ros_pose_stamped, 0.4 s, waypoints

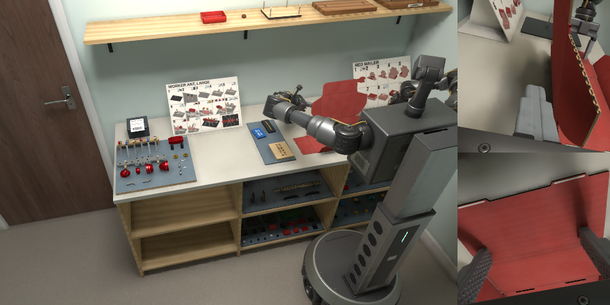R 482 -290 817, 1 33 -94, -100 3 0, 100. L 642 77 958, -2 -94 -34, -100 3 0, 0. Base. Camera -801 983 2037, 72 -20 -66, -27 -96 0
right_pose: {position: {x: 0.4817, y: -0.2905, z: 0.8170}, orientation: {x: -0.685, y: 0.709, z: 0.116, w: 0.120}}
right_gripper: {position: 0.1000}
left_pose: {position: {x: 0.6421, y: 0.0769, z: 0.9578}, orientation: {x: 0.572, y: -0.587, z: 0.400, w: 0.411}}
left_gripper: {position: 0.0000}
base: {forward: 0.0000, left: 0.0000, turn_left: 0.000}

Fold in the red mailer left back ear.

right_pose: {position: {x: 0.4819, y: -0.2905, z: 0.8039}, orientation: {x: -0.684, y: 0.710, z: 0.115, w: 0.121}}
right_gripper: {position: 0.1001}
left_pose: {position: {x: 0.6620, y: 0.0818, z: 0.9483}, orientation: {x: 0.584, y: -0.574, z: 0.409, w: 0.402}}
left_gripper: {position: 0.0004}
